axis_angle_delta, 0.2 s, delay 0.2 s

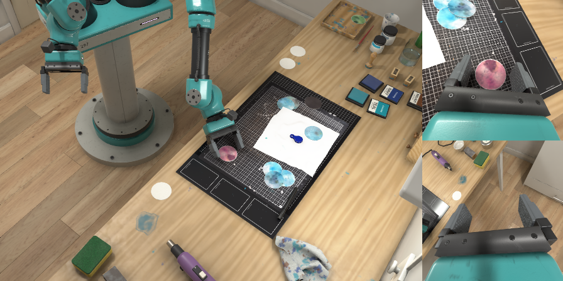R 564 -362 272, 71 -42 -57, -51 -86 0, 93. L 851 20 29, 86 -11 -50, -13 -99 0, 76. Camera 1461 -536 1175, -47 37 -80, 56 82 5

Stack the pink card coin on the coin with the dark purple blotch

right position: 0.0 0.0 0.0
left position: -0.1 0.0 -0.2; rotation: 0.62 0.70 -0.36 0.1; gripper: 7.2
